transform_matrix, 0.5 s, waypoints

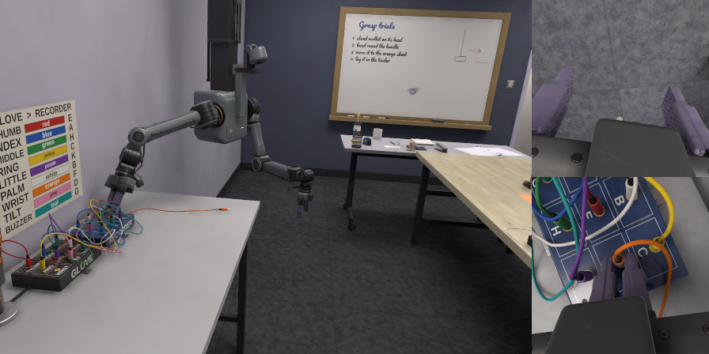R 67 -909 868, 3 -57 -82, -100 -6 0, 11. L 489 48 614, 0 0 -100, 0 -100 0, 94. Base. Camera 1144 -1954 1436, -39 88 -29, 91 42 5
right matrix: 0.052 -0.998 0.035 0.067 -0.816 -0.063 -0.574 -0.909 0.575 0.002 -0.818 0.868; gripper: 0.011
left matrix: 1.000 0.000 0.000 0.489 0.000 -1.000 -0.001 0.048 0.000 0.001 -1.000 0.614; gripper: 0.094
base: 0.000 0.000 0.000

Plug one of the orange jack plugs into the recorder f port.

right matrix: 0.052 -0.998 0.035 0.068 -0.830 -0.063 -0.554 -0.903 0.555 -0.001 -0.832 0.855; gripper: 0.000
left matrix: 1.000 0.000 0.000 0.489 0.000 -1.000 0.000 0.049 0.000 0.000 -1.000 0.615
